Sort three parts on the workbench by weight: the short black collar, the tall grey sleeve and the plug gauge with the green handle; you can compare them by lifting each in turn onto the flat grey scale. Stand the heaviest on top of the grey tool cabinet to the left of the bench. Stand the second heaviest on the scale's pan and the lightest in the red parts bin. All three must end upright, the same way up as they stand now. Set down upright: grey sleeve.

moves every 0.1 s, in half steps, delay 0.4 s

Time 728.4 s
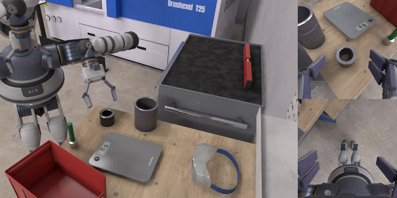C536 R393623464500600500410500457120e328581459 L459654455534570438413499452094e482626542

L508522486
L512532478e506520487
L513538475e504518488
L514540474e504514488
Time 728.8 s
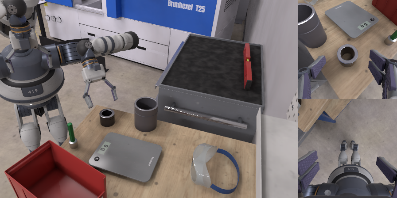C536 R393623464500600500410500457120e328581459 L460654456535571439413500450094e482626542

L514536477e501512490
L512530481e502514492
L508522486
L505512492
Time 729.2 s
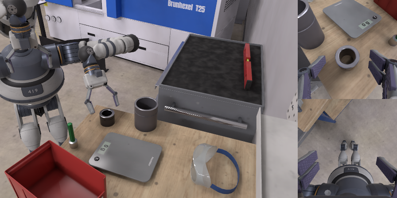C536 R393623464500600500410500457120e327580459 L462660452535571439413500450094e483628540

hold
L500500500
L500500500500500500460
L500500500500500500460
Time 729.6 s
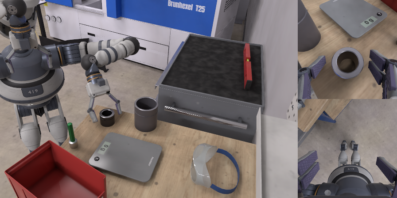C536 R393623463500600500410500457120e328581459 L464666448535571439413500450094e483631538

L500500500500500500460
hold
hold
L500500500500500500467
hold
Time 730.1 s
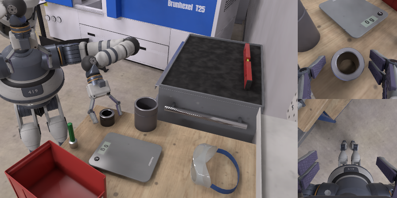C536 R393623464500600500410500457120e328581459 L465667448535571439413500450094e483631538

hold
hold
hold
L500498500
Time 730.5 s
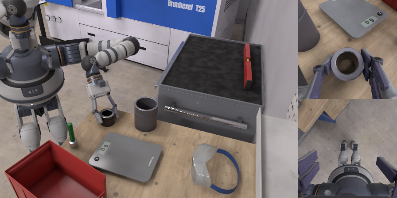C536 R393623464500600500410500457120e328581459 L464667448535571439413500450059e483631538

L500482500
L500464500
L499454498
L500458500
L498470501
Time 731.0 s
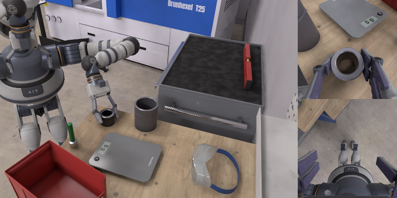C536 R393623464500600500410500457120e328581459 L464667448535571439413500450059e483631538

hold
hold
L500498500
L502498499
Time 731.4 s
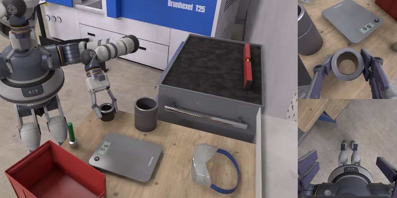C536 R393623464500600500410500457120e328581459 L465659448535571439413500450058e483628538

L508496486
L516496469
L528494447
L538490429
L544488416
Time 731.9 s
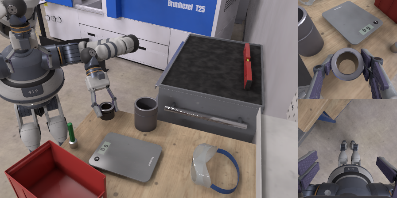C536 R393623464500600500410500457120e328581459 L465659447535571439413500450058e482627538

L545490410
L548490408
L548486408
L550486407496502498500
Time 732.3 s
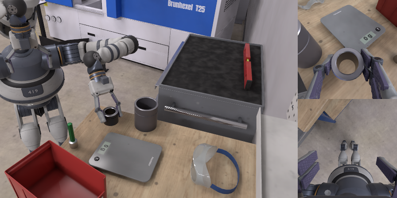C536 R393623464500600500410500457120e328581459 L470658437535572440414500450058e482626531

L546488409
L542494421
L533500436
L520514461
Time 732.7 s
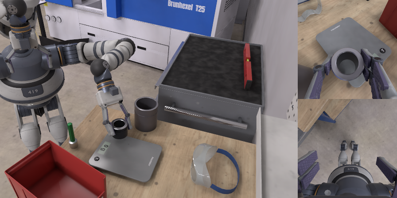C536 R393623464500600500410500457120e328581459 L479657421535572440413500450058e478624517

L508528483
L502528496e504522495
L501522497500500500515e502516499
L499510498e500506500
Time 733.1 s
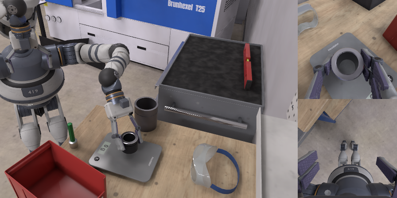C536 R394623463500600500410500457120e328581459 L490657401534572439413500451058e472625503

hold
L499502503500500500500
L501502502
hold
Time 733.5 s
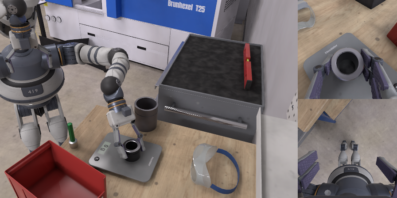C536 R394623464500600500410500457120e327580460 L492662399535571439413500451058e471629501

hold
hold
L500500500500500500471
hold
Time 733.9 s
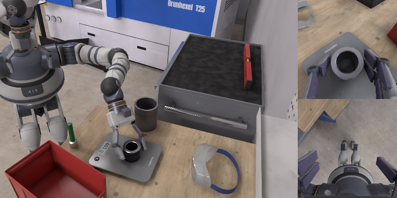C536 R393623464500600500410500457120e328580459 L491663399535571438413500450074e472629502

hold
hold
hold
hold
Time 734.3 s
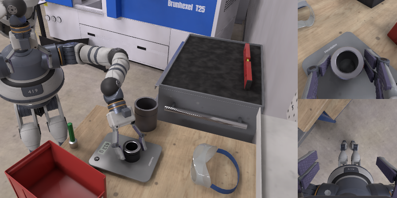C536 R393623464500600500410500457120e328580459 L491663399535571439413500450074e472629502

L500490500
L500476500
L500462500
L498456501
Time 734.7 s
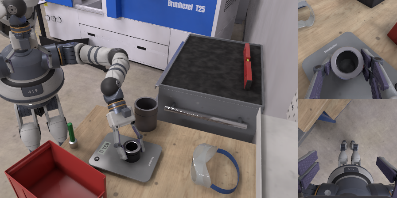C536 R393623464500600500410500457120e328580459 L491663399535571439413500450059e472629502

L498464501
hold
L500492500
hold
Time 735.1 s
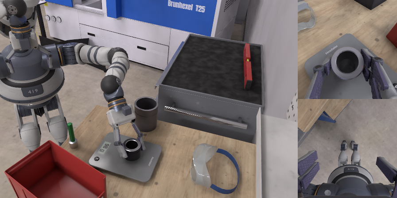C536 R394623463500600500410500457120e328580459 L492660399535571439413500450058e471628501

hold
hold
L513494513500498500500
L527492528500496500500
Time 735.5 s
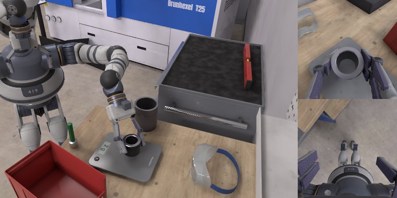C536 R394623463500600500410500457120e328580459 L492656399535571439413500450058e470626501

L548486545500492500500
L564484559500488500500
L576482568500486500500
L580482570500486500500
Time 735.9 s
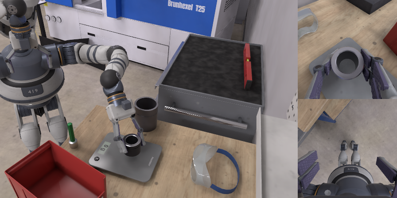C536 R393623463500600500410500457120e328580459 L492655400535571439413500450058e471626502

L581480572500486500500
L580480575500486500500
L577480577500486500500
L575482580502486499500
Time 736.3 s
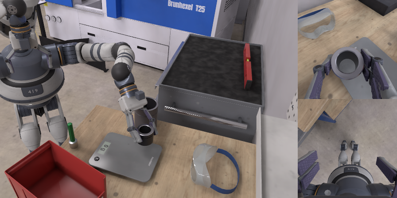C536 R393623463500600500410500457120e327580459 L505653411540570441417500444058e476625511

L571482583502484499500
L566484586500484500500
L562486591500486500500
L557488594500486500500
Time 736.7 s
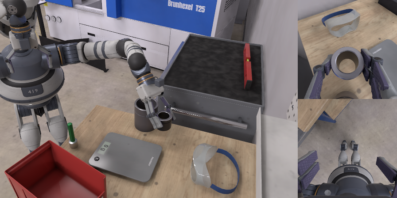C536 R394623464500600500410500457120e327580459 L519650425544571445422500437058e480625522

L553488594500484500500
L548490598500484500500
L541492602500486500500
L536494605500486500500
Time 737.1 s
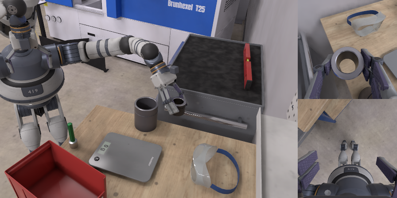C536 R394623463500600500410500457120e327580459 L534647443550571450430500429058e482627533

L531494606500486500500
L527494606500486500500
L526494604502486499500
L525496607503486501500
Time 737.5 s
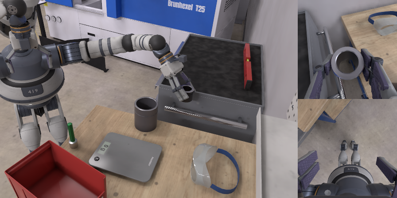C536 R394623463500600500410500457120e328580459 L545645466556571456438500421058e483630546

L525498603501486502500
L521502593500486500500
L516514570500490500500
L509526544502494499500
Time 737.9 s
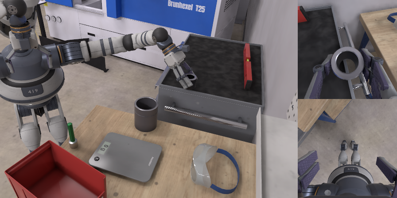C536 R394623464500600500410500457120e328580459 L551645488560570462446500416058e481635559

L504532521
L500528507500498500500
L498516501
hold
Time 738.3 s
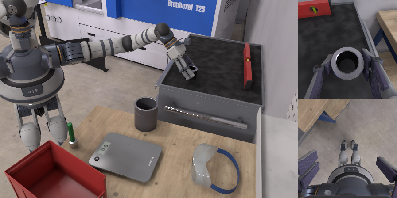C536 R394623464500600500410500457120e328580459 L555646507562571467454499411058e479641568

hold
L500500500500500500523
hold
hold
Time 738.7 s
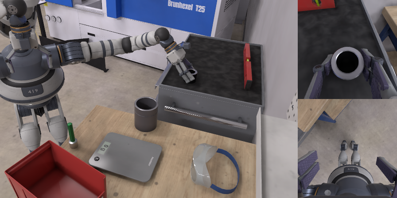C536 R394623464500600500410500457120e328580459 L556652510563571468455500410058e478644571

hold
L500500500502500499500
hold
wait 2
L498498501
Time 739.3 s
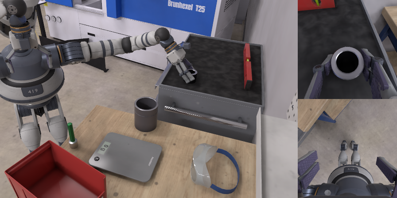C536 R393623464500600500410500457120e328580459 L556653510563571468455499410062e478644571

L490484506
L479466508
L465446508500502500504
L456436502500504500503
L461448491500506500500
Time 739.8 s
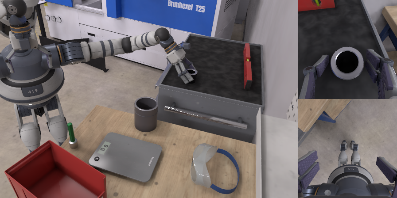C536 R393623464500600500410500457120e328580459 L556652510563571469455500411082e478644571

L467466478501506502507
L464480461501508502500
L451486446500512500510
L437492431500516500500
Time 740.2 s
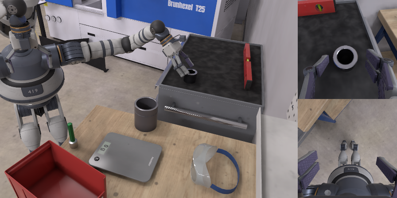C536 R393623464500600500410500457120e328580459 L550644512563570468455500411082e477643571

L427498418500520500508
L423502412501520502500
L422502410499522503506
L422504410499522503500
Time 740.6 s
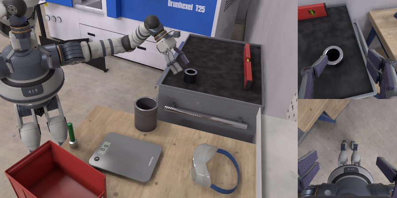C536 R393623464500600500410500457120e328580459 L541638504561570464449500414093e478641569

L420506411498522501505
L420506411498520501500
L420506411500520500506e509478451
L424506413500520500500
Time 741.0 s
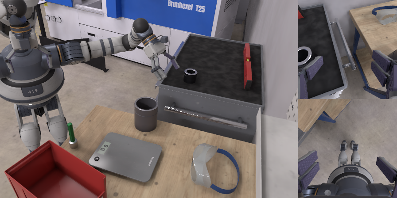C536 R393623464500600500410500457120e328580459 L526637486556571456438501422107e480637564

L430506419499520503500
L445504440499516503500
L463502460498512501500
L482500478
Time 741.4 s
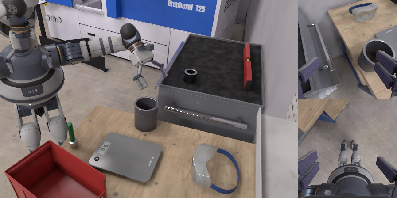C536 R393623464500600500410500457120e328580459 L510638468549570449428501431118e482631555

hold
hold
hold
hold
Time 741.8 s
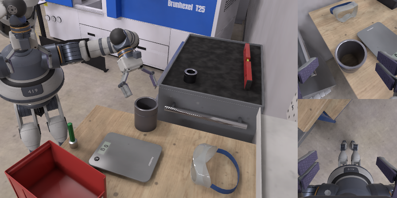C536 R393623464500600500410500457120e328580459 L499639454543571444421500439118e482628547

L504514495
L509528487
L516542480
L518548477
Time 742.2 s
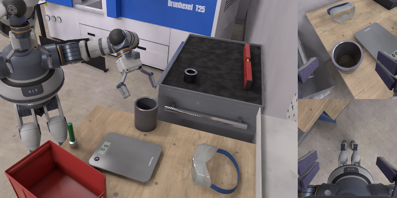C536 R393623464500600500410500457120e327580459 L498639453542571443420500440118e482627546

L516548476
L515546479
L513538483
L512530485
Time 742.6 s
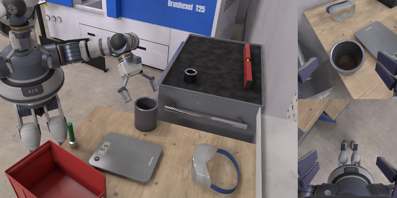C536 R393623464500600500410500457120e327580459 L500644451542571443420500440118e483629546

L506518491
hold
hold
L500498500500500500460
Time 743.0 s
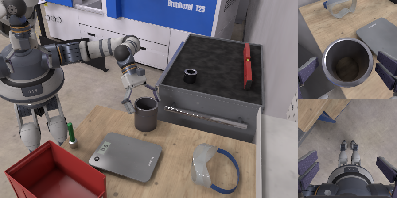C536 R393623464500600500410500457120e327580459 L503654446542571444420500440118e483631544

hold
hold
hold
hold
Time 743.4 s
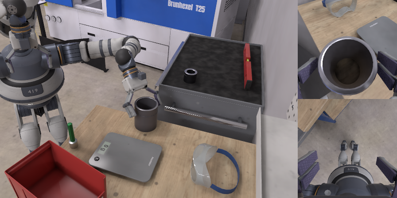C536 R393623464500600500410500457120e327580459 L504656445542571443420500440118e483631543

L500502500
L500498500
L500484500
L500466500
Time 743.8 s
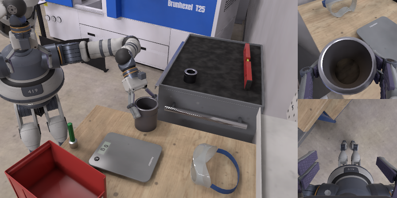C536 R393623464500600500410500457120e328580459 L504656445542571443420500440088e483631543

L499452498
L498452501
L498472501
hold
hold
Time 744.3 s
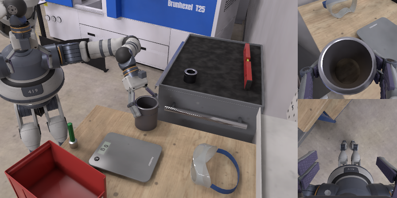C536 R394623463500600500410500457120e328580459 L504653445542571444420500440088e483630543

L495496484
L490494469500502500500
L481492444500506500500
L476492425499508498500
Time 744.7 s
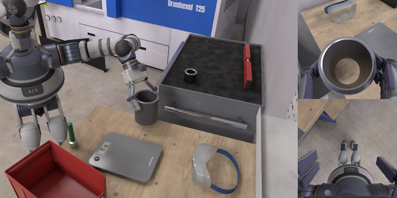C536 R394623464500600500410500457120e328580459 L504647445542571444420500440088e483628542

L471490409499508498500
L469490403499506498500
L469488403499508498500
L468488402497508499500
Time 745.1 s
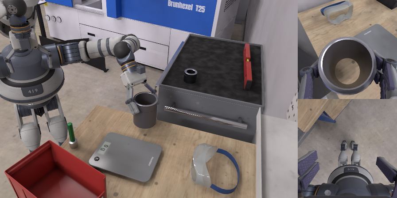C536 R393623464500600500410500457120e328580459 L502647439541571443419500441088e482626536

L470492408497508499500e461502413
L473496416497506499500e460506421
L480512439499504498500e468504447
L487522461497504499500
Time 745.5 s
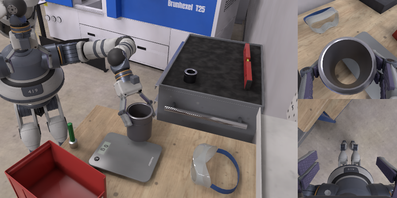C536 R394623464500600500410500457120e328580459 L497646419538571441416500446088e477622518

L494530483
L498524494
L500516500
hold
